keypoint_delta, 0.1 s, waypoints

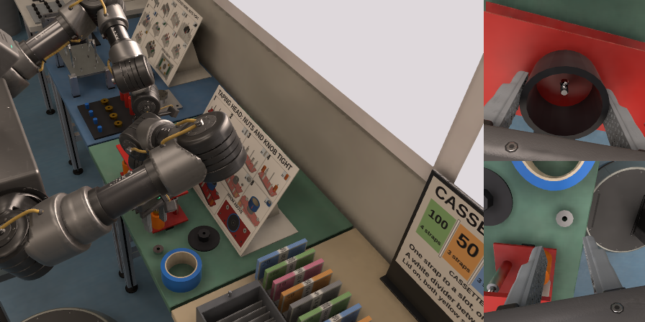R -163 941 811, 0 100 0, -65 0 -76, 39. L -201 911 1007, 0 100 0, 51 0 -86, 73. Camera 1064, 4 66 75, 100 -6 0

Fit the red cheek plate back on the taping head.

R500500500500500500499500500 L500510500494500508506500492
